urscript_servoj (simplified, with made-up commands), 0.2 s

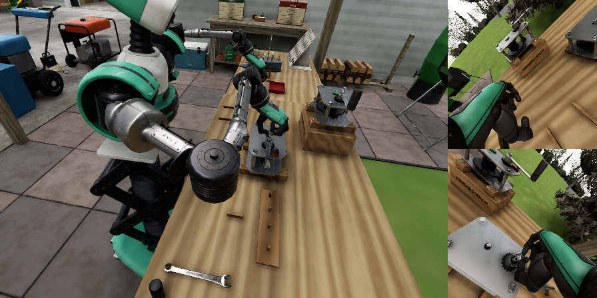R joints 88 42 -75 125 53 -97 81, 457 -75 1016, 0 0 -100, 100 -8 0, 6, tips 17 31 107, 18 62 108, 6 44 67, -10 42 60, -22 41 54. L joints 77 97 -65 118 94 -57 1, 445 375 1023, 0 0 -100, -94 34 0, 21, tips 17 -22 107, 17 -72 108, 6 -44 74, -10 -40 66, -22 -39 59. Torso joints 256. Base. Camera 284 -702 1447, 2 78 -62, 100 1 5
right: servoj([1.5361, 0.7332, -1.3127, 2.1762, 0.9211, -1.6914, 1.4062])
right: rq_move(238)
right: set_thumb([0.017, 0.031, 0.107])
right: set_index([0.018, 0.062, 0.108])
right: set_middle([0.006, 0.044, 0.067])
right: set_ring([-0.010, 0.042, 0.060])
right: set_little([-0.022, 0.041, 0.054])
left: servoj([1.3525, 1.7004, -1.1359, 2.0533, 1.6457, -0.9977, 0.0172])
left: rq_move(199)
left: set_thumb([0.017, -0.022, 0.107])
left: set_index([0.017, -0.072, 0.108])
left: set_middle([0.006, -0.044, 0.074])
left: set_ring([-0.010, -0.040, 0.066])
left: set_little([-0.022, -0.039, 0.059])
set_torso([0.256])
set_base([0.000, 0.000, 0.0000])

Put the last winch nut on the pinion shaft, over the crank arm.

right: servoj([1.5223, 0.7285, -1.3242, 2.1748, 0.8983, -1.6805, 1.4149])
right: rq_move(249)
right: set_thumb([0.017, 0.033, 0.105])
right: set_index([0.019, 0.058, 0.106])
left: rq_move(200)
left: set_index([0.016, -0.072, 0.108])
left: set_little([-0.021, -0.039, 0.059])
set_base([0.000, 0.000, 0.0006])
